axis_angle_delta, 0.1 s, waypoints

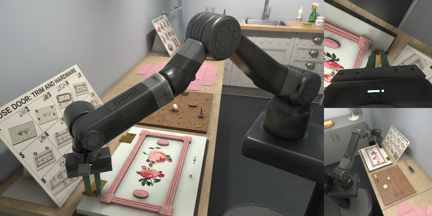R 426 604 21, 0 0 -100, 64 77 0, 14. Base. Camera -24 922 545, 51 -73 -46, -82 -57 0

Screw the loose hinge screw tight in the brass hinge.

position: 0.0 0.0 0.1; rotation: 0.00 0.00 1.00 26.5
base: 0.0 0.0 0.0
